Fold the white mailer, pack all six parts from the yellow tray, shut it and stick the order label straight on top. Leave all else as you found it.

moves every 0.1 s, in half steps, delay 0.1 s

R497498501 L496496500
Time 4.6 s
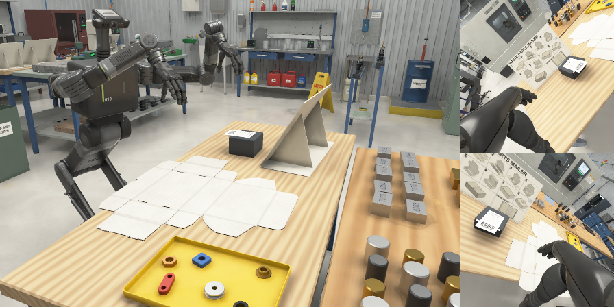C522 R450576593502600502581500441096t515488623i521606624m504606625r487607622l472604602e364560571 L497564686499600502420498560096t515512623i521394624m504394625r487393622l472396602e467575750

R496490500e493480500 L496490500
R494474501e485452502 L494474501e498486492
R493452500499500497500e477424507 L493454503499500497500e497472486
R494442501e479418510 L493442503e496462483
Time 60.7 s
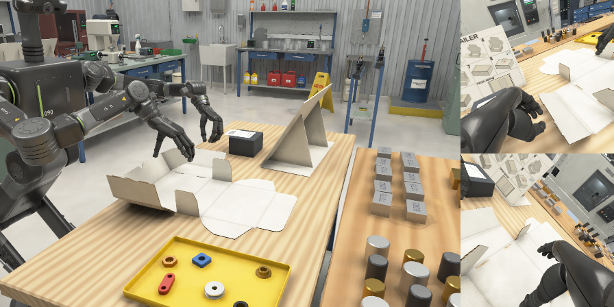C522 R457606523500600503600500492096t515488623i522606624m504606625r487607622l473602604e380575463 L479614583485593467412503547012t515467624i521440626m504440625r487439621l472437609e413582671

hold
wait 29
R498538496
R496578495 L498502499
R495602497e484548499 L506524494
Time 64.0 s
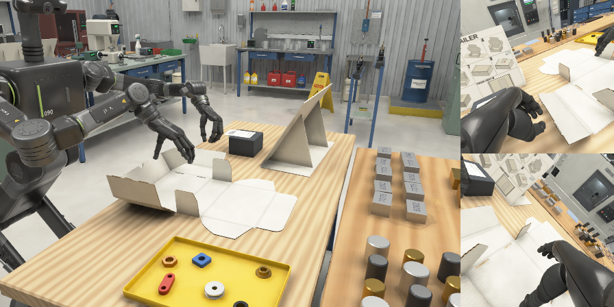C522 R457613522500600503600500492096t515488623i522606624m504606625r487607622l473602604e378579462 L479614583486593467412503547012t515467624i521440626m504440625r487439621l472437609e413582671

R497590498 L513548487
R498574499 L509556486
R498560499 L500548486
R498550499 L489528476
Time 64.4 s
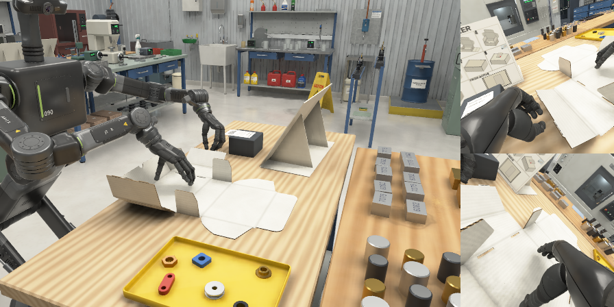C522 R457629522500600503600500492096t515488623i522606624m504606625r487607622l473602604e376586463 L481624581485593467412503548012t515467624i521440626m504440625r487439621l472437609e413587668

R498544499 L482512460
R496534500 L478504448
R495532497 L479506444
Rm501501501 L483508449
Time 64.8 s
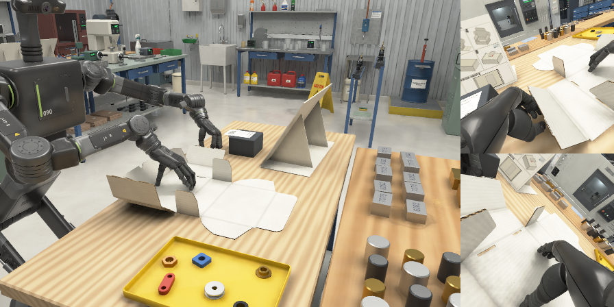C522 R457631522503600502600497492096t514488623i522606624m503606624r487607622l473602604e375588464 L477626573486593467412503547012t515467624i521440626m504440625r487439621l472437609e415590664

Rt501500500 L486502458
L488484466
Rm502502502 L490464470i501500500
L490454468
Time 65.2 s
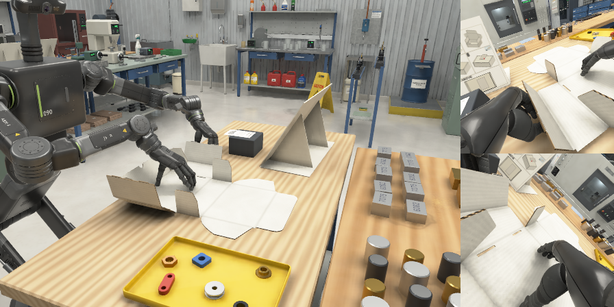C522 R457631522504600502600497492096t514487623i522606624m503605624r487607622l473602604e375588463 L474625566486593467412503547012t515467624i521440626m504440625r487439621l472437609e416592661

Rt502502501m502503502 L490450463
L486450455
L483452449e525490468
L478460441
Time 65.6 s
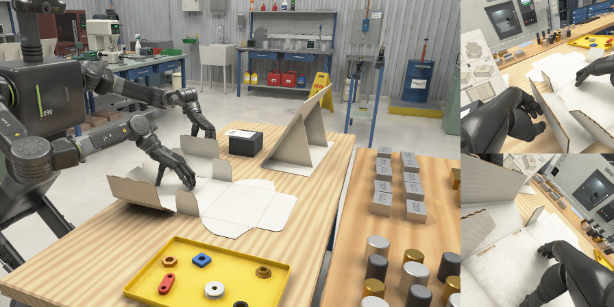C522 R457631522504600502600496492096t515487623i522606624m504605625r487607622l473602604e375588463 L472614559486593467412504547012t515467624i521441625m504440625r487439621l472437609e421590656

Rm502504502 L476468437i500498500
Rt502502501 L476480437
L476490440
L479498444i500498501
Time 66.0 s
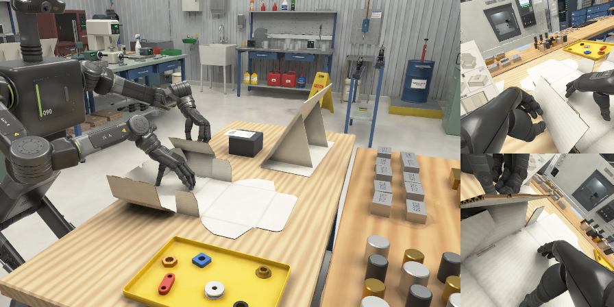C522 R457631522504600502600496492096t515488623i522606624m504606626r487607622l473602604e375588463 L467608548486593467412504547012t515467624i521440625m504440625r487439621l472437609e425590648

Rm501504500 L484500454
L499494490
Rm501505500 L517482530
L529468559
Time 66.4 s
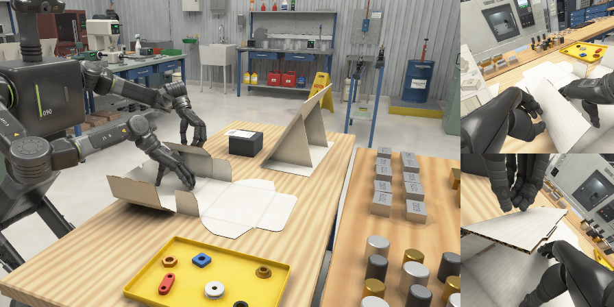C522 R457631522504600502600496492096t515488623i522606624m504606625r487607622l472602604e375588463 L466606545486593467412503547013t515467624i521439625m504440625r487439621l472437609e427590646

L533456568
L532444565
L531440553502502501500t500503500i500497500m500497500r500497500l500497500
L528456520504514498500t500508500i500493500m500492500r500492500l500492500
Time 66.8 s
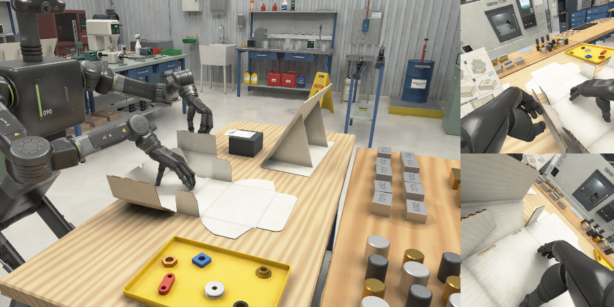C522 R457631522504600502600496492096t515488623i522606624m504606625r487607622l472602604e375588463 L471596558486593467412503548014t515467624i521438626m504439625r487439621l472437609e425584653

L527482487504528493500
R497532498m501505500 L529498466506536490500
Rt501501500 L528502463507538488500
L528500463507538488500
